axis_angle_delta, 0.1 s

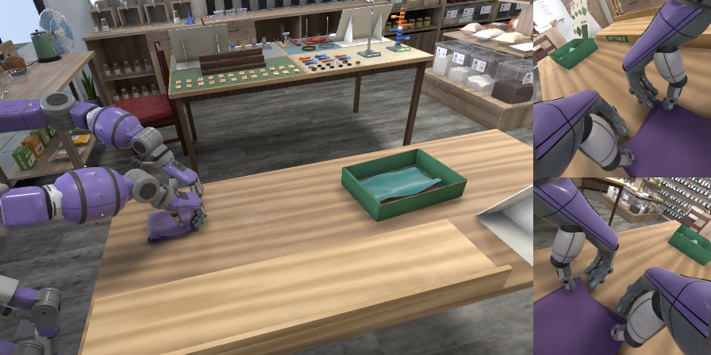R 700 -42 31, -10 12 -99, 94 35 -5, 16, tips 15 31 124, 21 63 125, 4 63 125, -13 63 122. L 697 46 30, -10 -13 -99, -94 35 5, 23, tips 15 -28 125, 21 -66 126, 4 -66 125, -12 -66 121. Base. Camera 815 -797 658, 14 81 -57, 97 -22 -7

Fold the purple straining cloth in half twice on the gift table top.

right position: 0.7 0.1 0.8; rotation: 0.16 -0.98 -0.10 1.9; gripper: 2.4; thumb: 0.0 -0.6 0.0; index: 0.0 0.5 0.0; middle: 0.0 0.5 0.0; ring: 0.0 0.5 0.0
left position: 0.8 0.0 0.8; rotation: -0.18 -0.98 0.13 1.8; gripper: 2.9; thumb: 0.0 0.5 0.0; index: 0.0 -0.4 0.0; middle: 0.0 -0.4 0.0; ring: 0.0 -0.4 0.0
base: 0.0 0.0 0.0
